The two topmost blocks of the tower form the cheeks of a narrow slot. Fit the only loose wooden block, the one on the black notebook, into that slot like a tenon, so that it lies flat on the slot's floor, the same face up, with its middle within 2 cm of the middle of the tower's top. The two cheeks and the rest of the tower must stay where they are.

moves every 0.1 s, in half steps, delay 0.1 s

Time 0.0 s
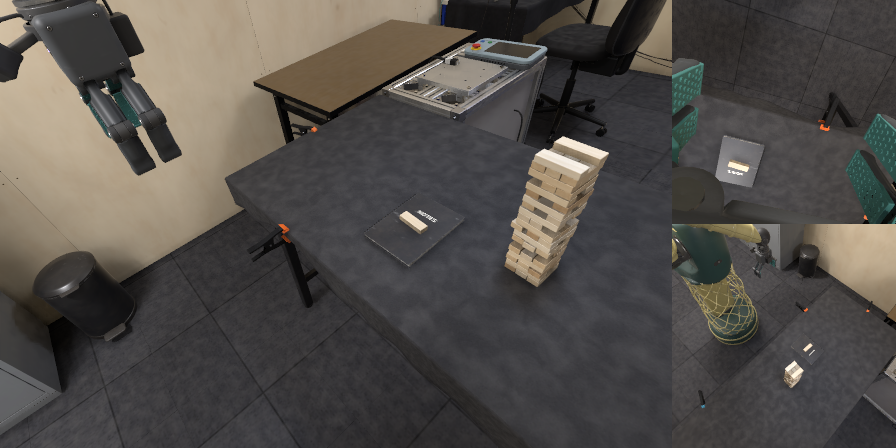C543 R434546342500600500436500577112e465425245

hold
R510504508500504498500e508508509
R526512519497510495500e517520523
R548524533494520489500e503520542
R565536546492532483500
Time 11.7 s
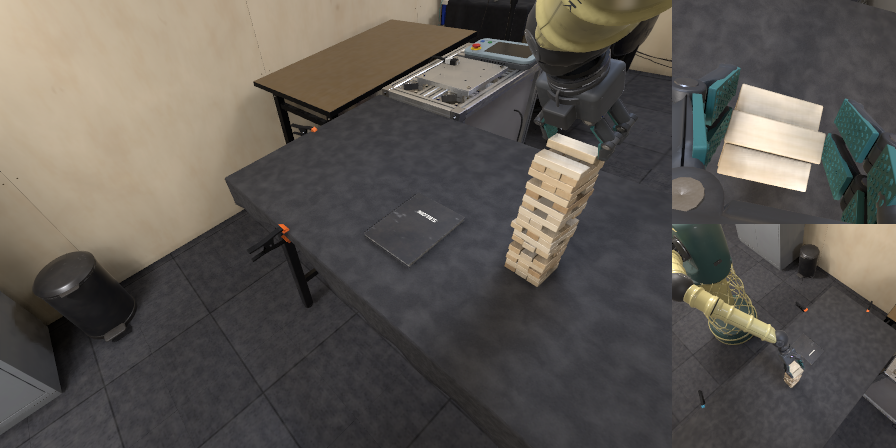C543 R585580371547582533557500418074e513480254

R498508500
R498508500
R498508500
R500508498
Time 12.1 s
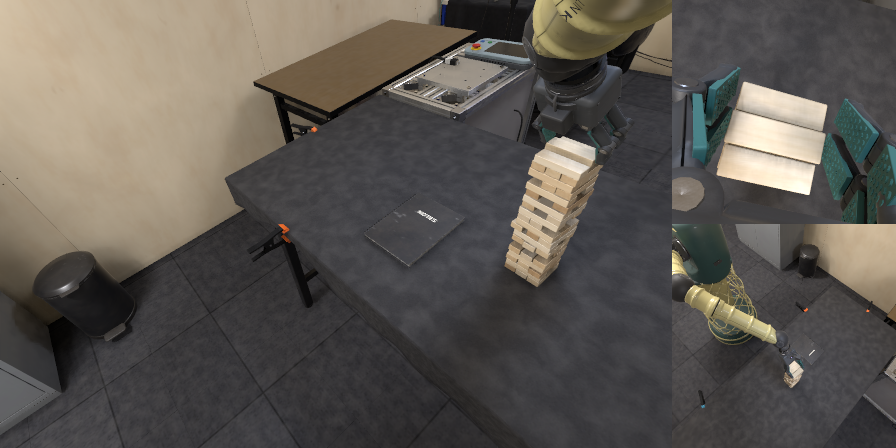C543 R585582371547582533557500418074e513481255

R500508498
R500508500
R498506500
R498504500
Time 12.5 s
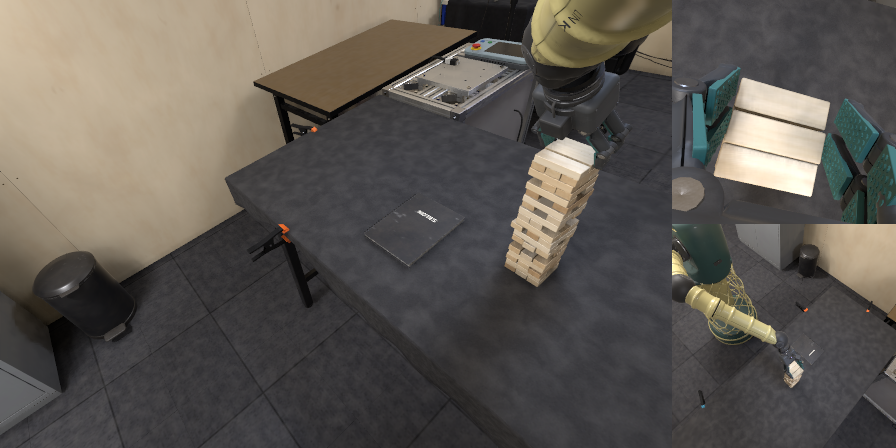C543 R585584371547582533557500418074e513481255

R498504500
hold
R500500500
hold
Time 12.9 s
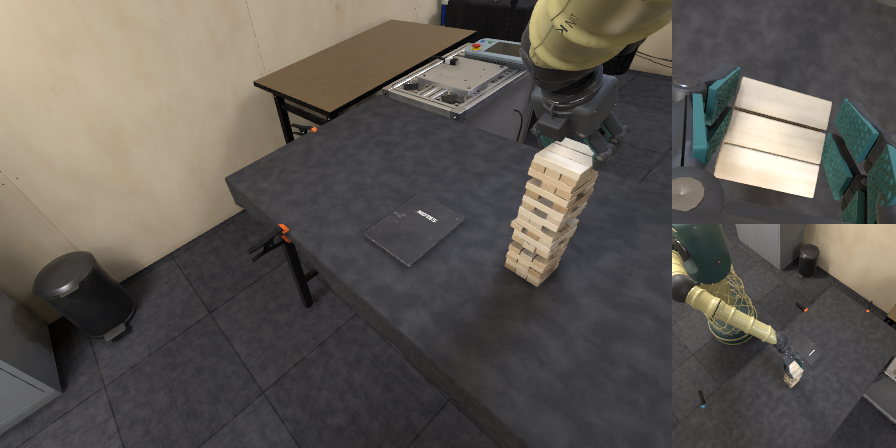C543 R585584371547582533557500418074e513481255

hold
hold
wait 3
R500502502500498500515
hold
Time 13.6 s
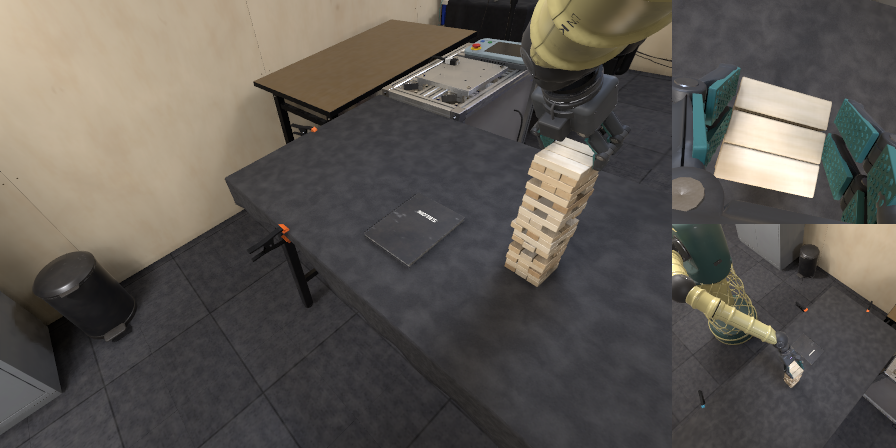C543 R585584371547582533557500418077e513482255

R500500500500500500500
hold
R498496500
R498490500
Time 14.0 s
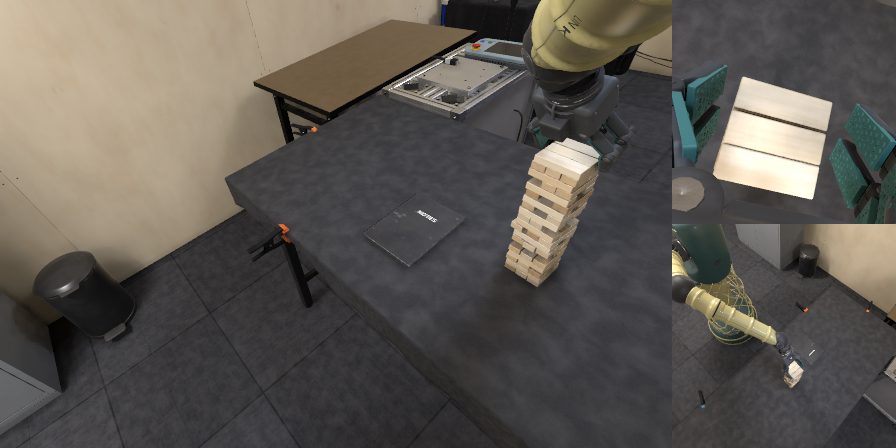C543 R585584371547582533557500418089e513482255

R498480500500500500508
R497464496
R494450493500500500513
R487436488
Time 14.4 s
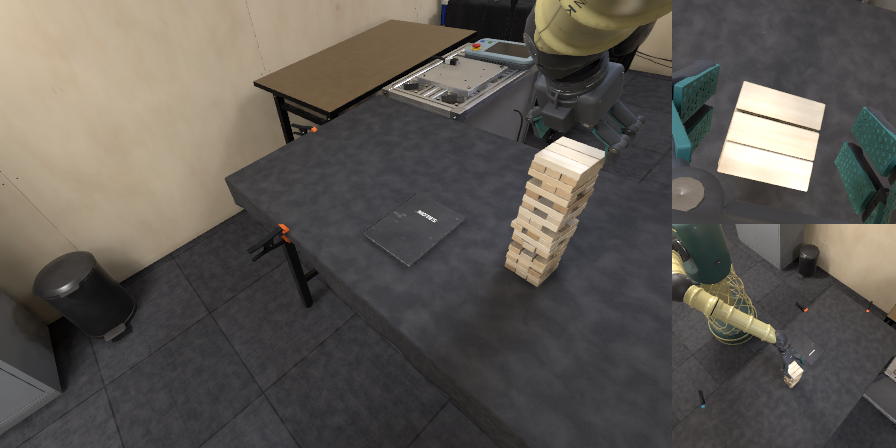C543 R584577370547582533557500418106e513478252

R476430482500500500506
R465432477
R457438472
R459450472
